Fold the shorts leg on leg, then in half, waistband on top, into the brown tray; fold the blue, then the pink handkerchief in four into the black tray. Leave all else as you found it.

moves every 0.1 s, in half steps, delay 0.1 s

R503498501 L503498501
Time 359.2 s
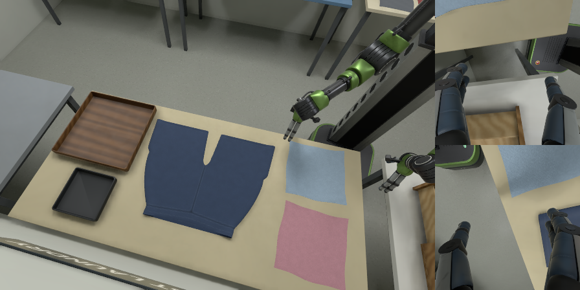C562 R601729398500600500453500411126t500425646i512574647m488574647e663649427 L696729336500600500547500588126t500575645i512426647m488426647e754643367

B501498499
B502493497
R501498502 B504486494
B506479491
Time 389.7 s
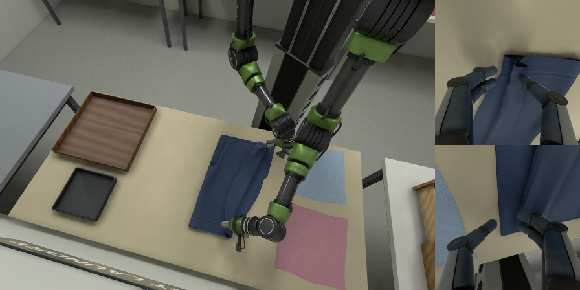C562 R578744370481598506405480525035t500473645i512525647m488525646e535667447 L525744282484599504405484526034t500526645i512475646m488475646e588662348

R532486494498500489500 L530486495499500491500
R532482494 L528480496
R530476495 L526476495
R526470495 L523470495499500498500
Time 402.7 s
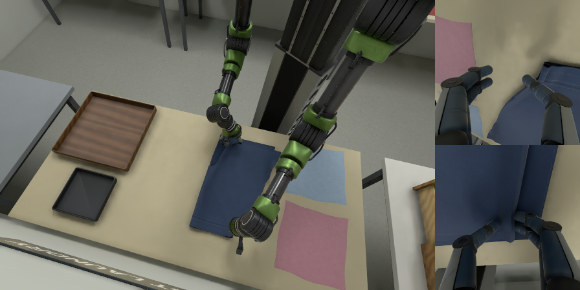C562 R526749385500600500404500526019t500481645i512517647m488518646e532668469 L538735276533594492409534524050t500534645i512467646m488467646e583661347

R507500500t500505500i500495500m500496500
R507500500t500505500i500495500m500496500
R507500500t500505500i500495500m500496500
R507500500t500505500i500494500m500496500
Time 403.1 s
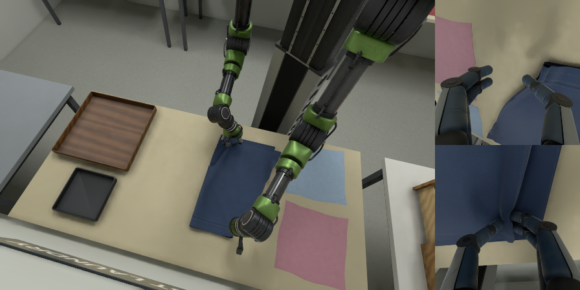C562 R527749385500600500404500526010t500486646i512512647m488514646e532668469 L538735276533594492409534524050t500534645i512467646m488467646e583661347

R506500501t500506499i500494499m500495500
Rt500506499i500493499m500495500
Rt500501500i500492499m500494500
Rt500501499i500495499m500493499
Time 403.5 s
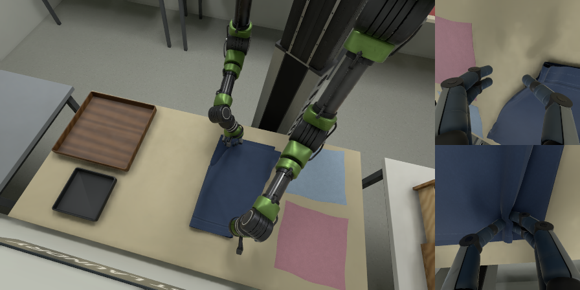C562 R528749384500600500404500526006t500489646i512510648m488512648e532668469 L538735276533594492409534524050t500534645i512467646m488467646e583661347

Ri500497498m500492498
Ri500498498m500491498
hold
Rt500502499i500497499m500497499
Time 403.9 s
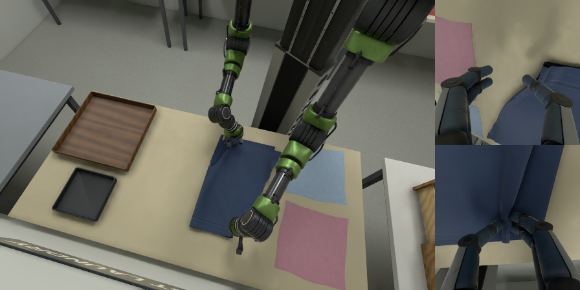C562 R528749384500600500404500526005t500487646i512509647m488508648e532668469 L538735276533594492409534524050t500534645i512467646m488467646e583661347

Rt500512495i500489496m500490495
Rt500522489i500481491m500485491
R499496503501500502500t500528484i500476487m500480488
R497490502
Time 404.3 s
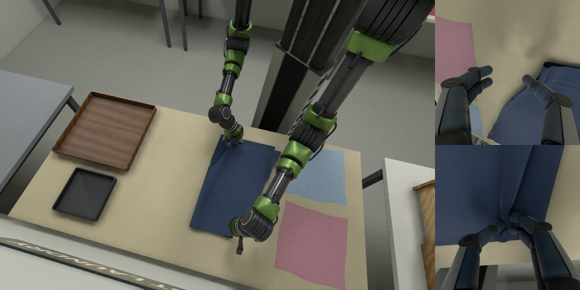C562 R528749384500600500404500526000t500490645i512507647m488504646e532668469 L538735276533594492409534524050t500534645i512467646m488467646e583661347

R493484504
R487484506t500525485
R484486508
R481490508
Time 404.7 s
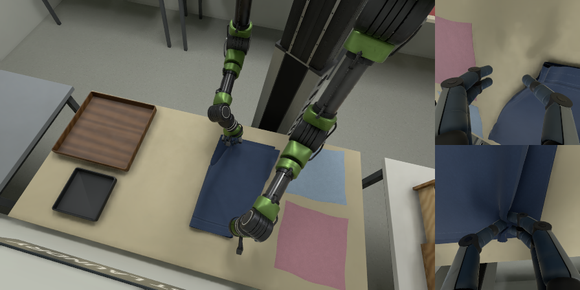C562 R526747385499600500404499526000t500491644i512506646m488503645e532667469 L538735276533594492409534524050t500534645i512467646m488467646e583661347

R481494508
R481498508
R481500508
R479502509i500479489
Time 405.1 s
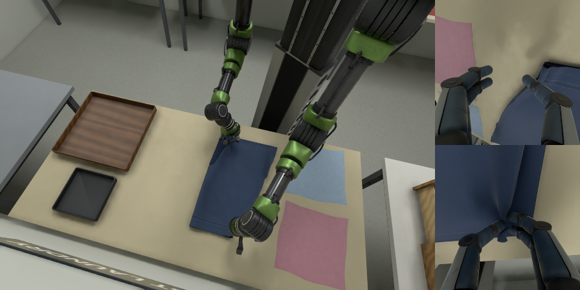C562 R523747386500600500404500526000t500491644i512506646m488503645e533667469 L538735276533594492409534524050t500534645i512467646m488467646e583661347

R479504509
R481508508
R484508508
R487508506
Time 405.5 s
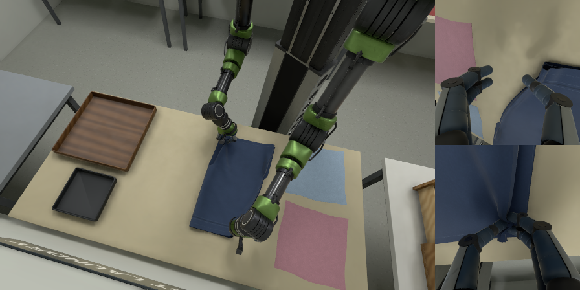C562 R520748387500600500404500526000t500491644i512505646m488503645e533667469 L538735276533594492409534524050t500534645i512467646m488467646e583661347

R492506506
R495504503
hold
hold
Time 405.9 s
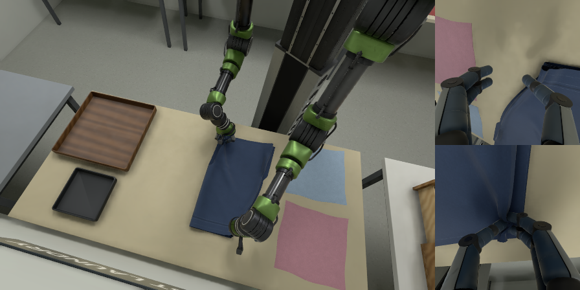C562 R518749387500600500404499526000t500491644i512505646m488503645e533668468 L538735276533594492409534524050t500534645i512467646m488467646e583661347

hold
Rt500521488i500483491m500485492 L499498498497506499500t500507500i500493500m500493500
Rt500506496i500498497m500500498 L495498496496510501500
R499498503t500487501i500516500m500518501 L491498489491518501500t500506500i500494500m500494500
R498496501t500480502i500521500m500523501 L487498484487524502500
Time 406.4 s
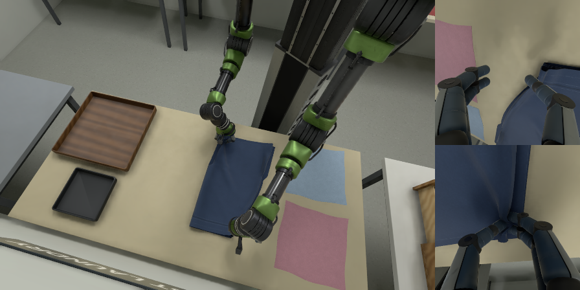C562 R518749387499600500404499526000t500490643i512508646m488506645e533668468 L538735275533594489410534527061t500540645i512462647m488462646e583661347

R497492502t500478502i500522500m500523501 L482496480484532501500
R497488502t500489501i500512501m500512501 L477496477481538500500
R498478504t500497500i500504500m500504500 L474494474479544502500
R498470504 L471494474479546502500
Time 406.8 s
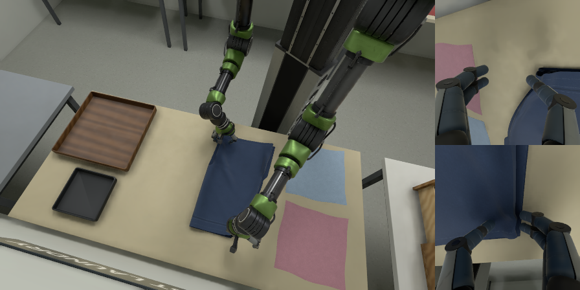C562 R518747387499600500404499526042t500470645i512529646m488528647e533668468 L535735271529592475416537539064t500541645i512460646m488460646e583661347

R499460503t500501500i500499500 L469492475478546500500
R497454499500498500500 L469492478478546500500
R488456489493492504500 L465490480477546501500
R476462475485484510500 L463488481478546500500
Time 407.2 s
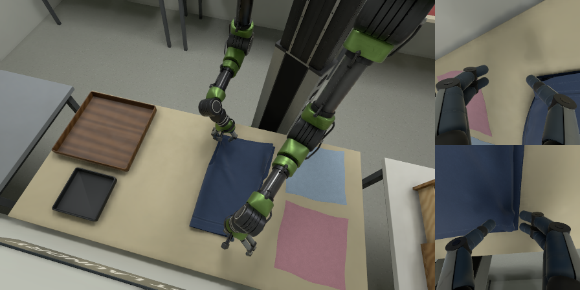C562 R517741387499600500403499526041t500471645i512528646m488528646e534667470 L529734266520588458428543555064t500541645i512460646m488460646e582661348

R467470462479476516500 L462488482478546500500
R462476453474472519500 L460486483478546500500
R461480449473470520500 L458486487478546500500
R460482447471468521500 L457486490478546500500
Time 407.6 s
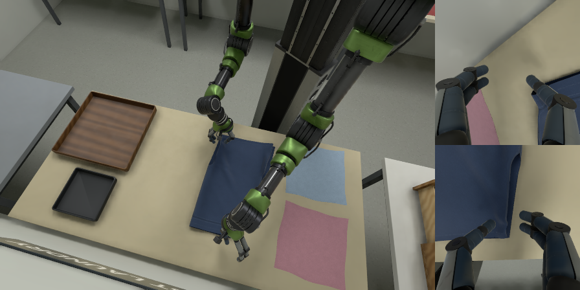C562 R512736381492599488401494514040t500471645i512528646m488528646e533668468 L522732263507582444444550566064t500541645i512460646m488460646e581661349

R462482446472468523500 L457486493480546499500
R463482448472466523500 L456484495479546497500
R465484451474466522500 L456484498479546497500
R469484453474468522500 L455484501479546497500
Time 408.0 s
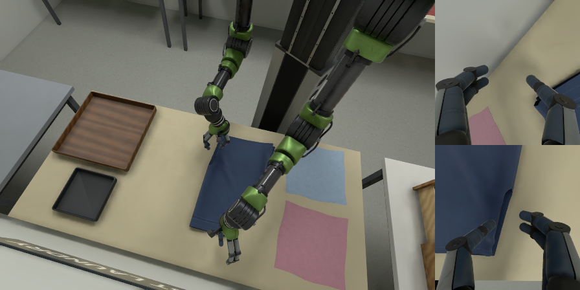C562 R505733371484594470402482497040t500471645i512528646m488528646e532668466 L515729261492575435463559572064t500541645i512460646m488460646e581661350

R471486457477470523500 L459486503482542498500
R476486460480472520500 L464486504484536498500
R481490467485476517500 L473490503487528499500
R486492476487480513500 L481492503490520499500
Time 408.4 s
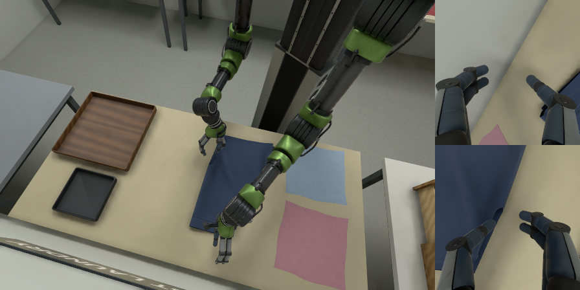C562 R500731364479587456406469483040t500471645i512528646m488528646e532668464 L508727261478569431481567572064t500541645i512460646m488460646e580661351

R490494485 L489494502494512499500
R496496493 L495496503497506499500
hold
hold
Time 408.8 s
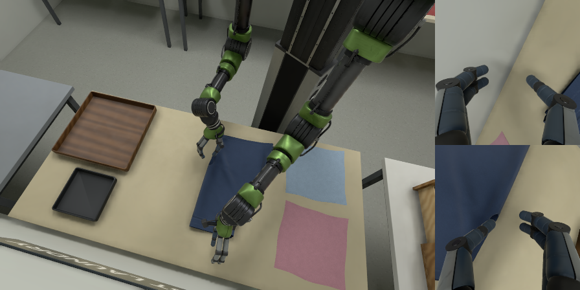C562 R499730361479584450409465479040t500471645i512528646m488528646e531668463 L506727261473567430486569571064t500541645i512460646m488460646e580661351

hold
B500500501
B497496507
B492490519
B486482534
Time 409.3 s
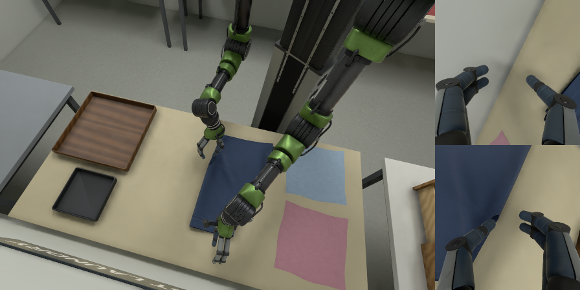C562 R500731360480584450409465477040t500471645i512528646m488528646e531668463 L508727261474567430485569571064t500541645i512460646m488460646e581662352

B481475547
R501496509498500501500 B477469558
B474465566
B473462572
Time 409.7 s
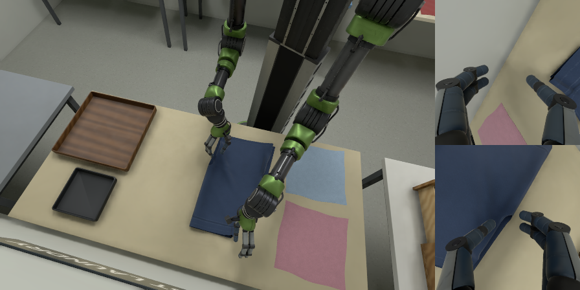C562 R510730364487584447414464464040t500471645i512528646m488528646e526668469 L533727267485567427475569568064t500541645i512460646m488460646e590662365

B472460575
B472460575
B473461572
B475465566
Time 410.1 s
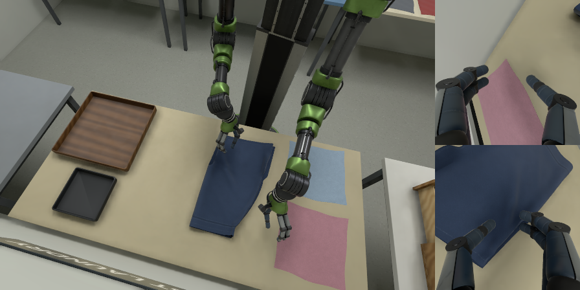C562 R523730370499584446424464446040t500471645i512528646m488528646e516668476 L566727280501566425461569561064t500541645i512460646m488460646e601661388

B478470557
B482476546
B486482534
B492490520
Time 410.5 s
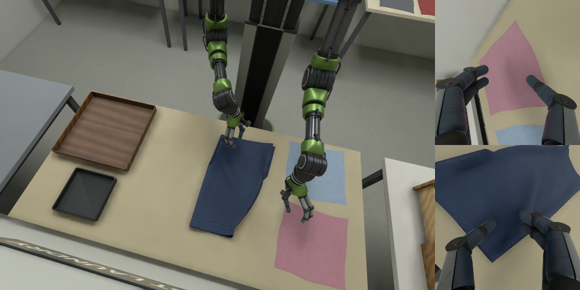C562 R531730377507584446433464435040t500471645i512528646m488528646e506668480 L588726295513566426452569554064t500541645i512460646m488460646e605661408

hold
hold
hold
hold
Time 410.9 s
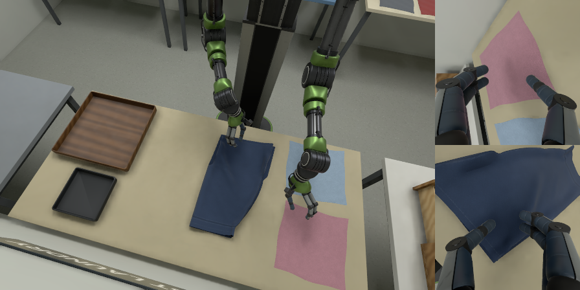C562 R532730377509584446435464433040t500471645i512528646m488528646e505668480 L591727297515567427450569553064t500541645i512460646m488460646e606661412

hold
hold
hold
hold
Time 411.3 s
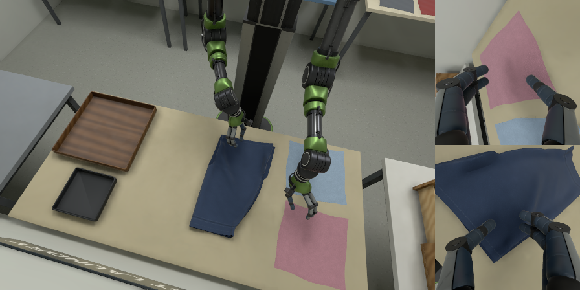C562 R532730377509584446435464433040t500471645i512528646m488528646e505668481 L591727297515566427450569553064t500541645i512460646m488460646e606662413

R500500500
hold
hold
hold
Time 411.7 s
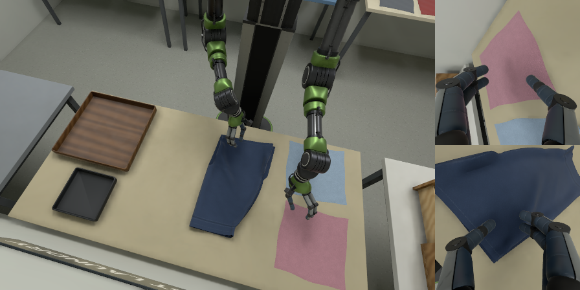C562 R532730377509584446435464433040t500471645i512528646m488528646e505668481 L591727297515567427450569553064t500541645i512460646m488460646e606661412

R500498500497496499500t500497500i500503500m500503500 L497496502499504498500t500501500i500499500m500499500
R499498496494494502500t500489500i500511500m500511500 L494496502496510498500
R498496489491488504500t500488500i500512500m500513500 L488496500494516494500
R497496485486484504500t500491500 L484494501493522493500
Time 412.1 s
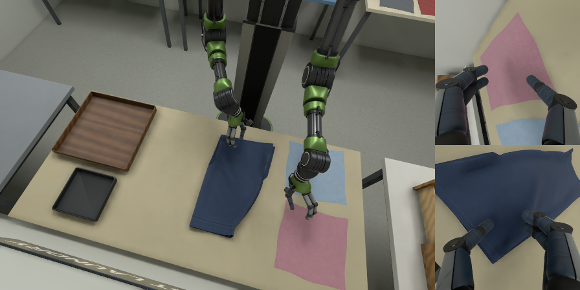C562 R532730377509583445436463433053t500464646i512534647m488534647e505668481 L591726297513566426453570553065t500542645i512459646m488460646e606662413

R497494481480480506500i500505500m500505500 L478492503491530489500
R496494476477476508500 L473490503488536489500
R495492474475472509500 L470490505487540487500
R497492473475468509500 L467492505486542485500
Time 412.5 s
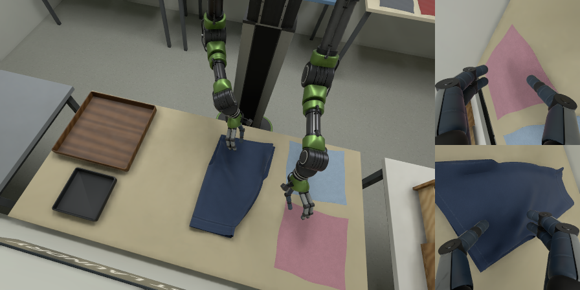C562 R532729373513577438446453430065t500458645i512541647m488541647e505668481 L587725297504561421466575556065t500542645i512459646m488459646e606662414

R497492473474466512500 L467492505486544485500
R498492475474466512500 L467492505486544485500
R498492475474466512500 L467492508487546484500
R498492475474466512500 L466492510486546483500
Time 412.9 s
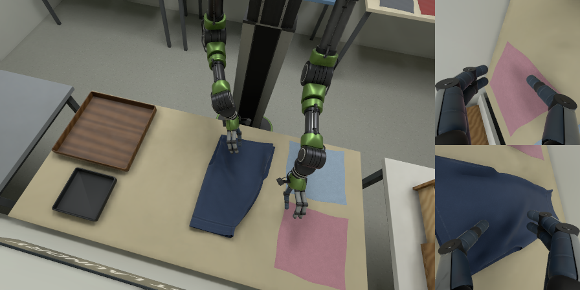C562 R531728368522569431463440429066t500458645i512541647m488541647e505668480 L581724297488555417486582556065t500542645i512459646m488459646e606663417

R499492477476466514500 L464492511486546483500
R497492478477464515500 L466494513486544483500
R498492479477464515500 L466494513486544483500
R498494479477464515500 L466494513486544483500
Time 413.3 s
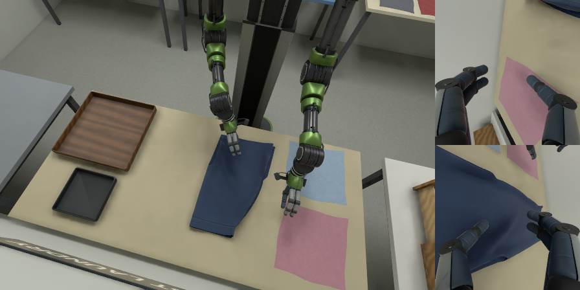C562 R531727364531561427482429432066t500458645i512541647m488541647e505668478 L575723299472551418508586551065t500542645i512459646m488459646e606664418

R500494481477464515500 L467494515486544483500
R498494482478464517500 L468496516486544483500
R498494482478464517500 L469496518488546482500
R499494484478464517500 L469498518488546482500
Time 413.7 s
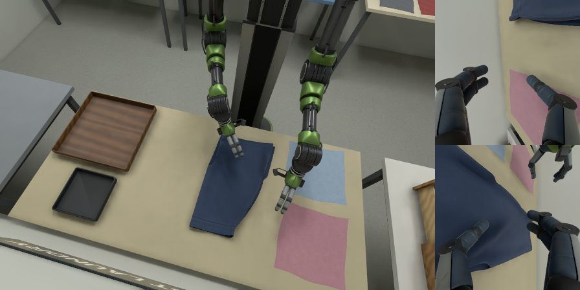C562 R531726360541555427502420441066t500458645i512541647m488541647e505668476 L569723301457548424528587539065t500542645i512459646m488459646e606664420

R497496485479464519500 L469498518488544482500
R497498485479464519500 L470500520488544482500
R496498486482464519500 L471500521488544482500
R497498488482464519500 L471500521487544480500
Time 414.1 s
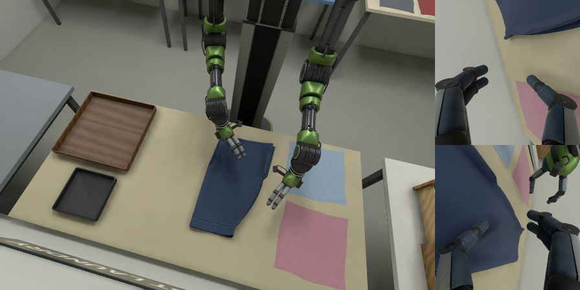C562 R531725358551551430521414453066t500458645i512541647m488541647e505668474 L564723304444549433546586524065t500542645i512459646m488459646e606664420

R497500488483462521500 L471502521487544480500
R498502489483462521500 L472502523487544480500
R495502489483462521500 L473504525487544480500
R495502489484462523500 L475504524487544480500
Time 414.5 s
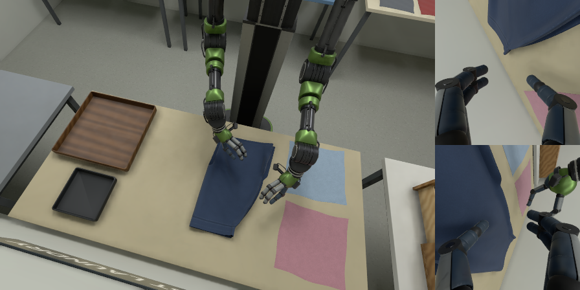C562 R531725356559550437540414468066t500458645i512541647m488541647e505668471 L559723307434551445559581505065t500542645i512459646m488459646e605664420

R493502490484462523500 L476506525488544479500
R494504492484462523500 L478506524488544479500
R494504492485464524500 L478506524488544479500
R492506491485464524500 L479506523488544479500
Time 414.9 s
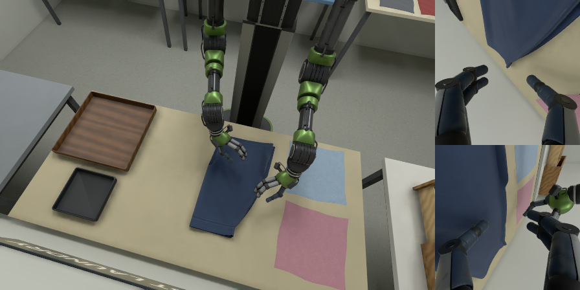C562 R530726354565553446555418487066t500458645i512541647m488541647e505668467 L555724311428556458567573484065t500542645i512459646m488459646e605664420

R490506492488462525500 L480506525488544479500
R490506492488462525500 L480508525487544477500
R490506492488462525500 L482510524487544477500
R488508493488462525500 L484510523487544477500
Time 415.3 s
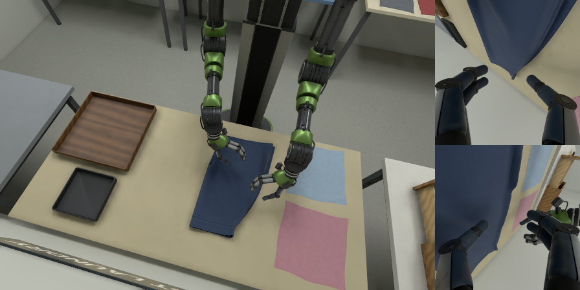C562 R529728352568559456567426506066t500458645i512541647m488541647e505667464 L551726315427563473568562462065t500542645i512459646m488459646e604664419

R487508492489462527500 L485510524487542477500
R486510493489462527500 L488510525487542477500
R486510493490462528500 L488510525487542477500
R484510494490462528500 L488510522489544476500
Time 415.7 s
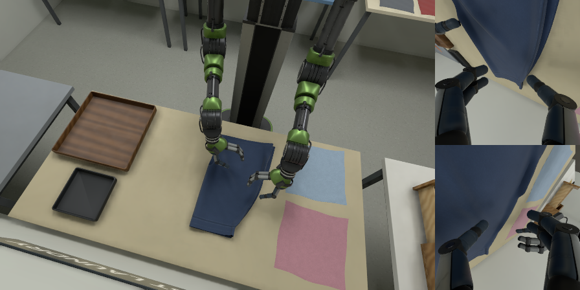C562 R527729351568566467574437526066t500458645i512541647m488541647e505667460 L549728319431571485564550442065t500542645i512459646m488459646e603663419

R483510492490462528500 L488512522489544476500
R483510492491462530500 L490512521489542476500
R481510493491462530500 L493512522486542476500
R480510492491462530500 L493510519486542476500
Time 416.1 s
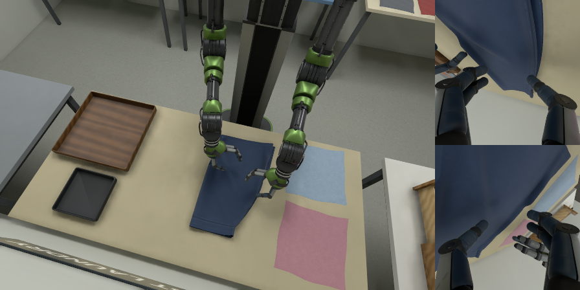C562 R524732350562575478575451545066t500458645i512541647m488541647e505666456 L547731323439579497553538425065t500542645i512459646m488459646e601663418

R478510493494462530500 L493510519486542476500
R477510491494462530500 L495510518488542474500
R477510491494462530500 L495512518488542474500
R476510489494462530500 L495512515488542474500
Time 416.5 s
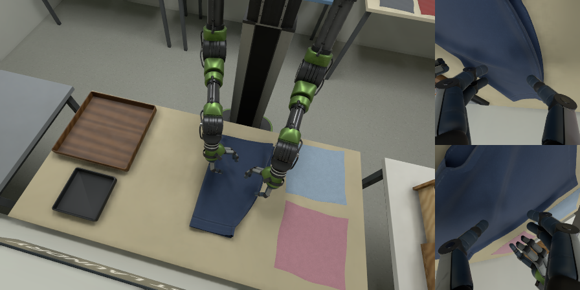C562 R520734348552584487570466563066t500458645i512541647m488541647e505665452 L547733326451587504538525411065t500542645i512459646m488459646e600663418

R476510489495464532500 L495512515488540474500
R475508488495464532500 L497510514487540473500
R473508489496464534500 L497508514485540474500
R472508490496464534500 L499508513485542474500
